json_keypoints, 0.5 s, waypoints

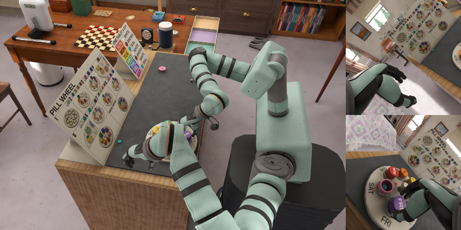R 417 22 57, 0 0 -100, 99 14 0, 40, tips 13 13 104, 18 65 105, 3 66 105. L 510 300 209, 0 0 -100, -100 7 0, 45, tips 13 -11 105, 18 -69 106, 3 -68 105. Camera 325 713 881, 15 -68 -72, -98 -22 1
{"right": {"points": [416.8, 21.6, 177.5, 387.6, 18.1, 57.3, 447.0, 26.4, 57.6], "thumb": [12.6, 12.6, 104.5], "index": [17.6, 64.7, 105.3], "middle": [2.8, 65.6, 105.2]}, "left": {"points": [510.6, 300.5, 329.2, 477.5, 302.3, 209.3, 542.6, 297.7, 209.0], "thumb": [12.6, -10.6, 104.7], "index": [18.2, -68.5, 105.6], "middle": [3.2, -68.3, 105.2]}}

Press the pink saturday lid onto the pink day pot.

{"right": {"points": [428.1, -6.4, 197.5, 395.4, -10.1, 77.3, 462.2, -1.6, 77.7], "thumb": [12.6, 8.7, 104.4], "index": [17.6, 69.4, 105.3], "middle": [3.8, 68.7, 105.1]}, "left": {"points": [510.4, 299.8, 329.4, 477.1, 301.7, 209.5, 542.6, 297.1, 209.3], "thumb": [12.7, -9.9, 104.7], "index": [18.2, -68.7, 105.6], "middle": [3.2, -68.7, 106.0]}}
